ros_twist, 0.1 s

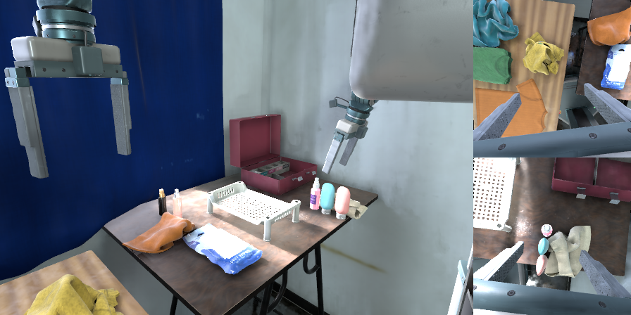R 233 -524 174, 27 -8 -96, -26 -96 1, 113. L 482 198 342, 0 0 -100, 0 -100 0, 128. Base. Camera 70 455 461, 47 -84 -27, -87 -49 1

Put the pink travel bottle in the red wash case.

right_twist: {linear: {x: -0.090, y: 0.057, z: -0.055}, angular: {x: -0.10, y: -0.41, z: -0.03}}
right_gripper: {position: 0.108}
left_twist: {linear: {x: -0.001, y: 0.005, z: 0.001}, angular: {x: 0.00, y: 0.00, z: 0.00}}
left_gripper: {position: 0.128}
cmd_vel: {linear: {x: 0.000, y: 0.000}, angular: {z: 0.00}}
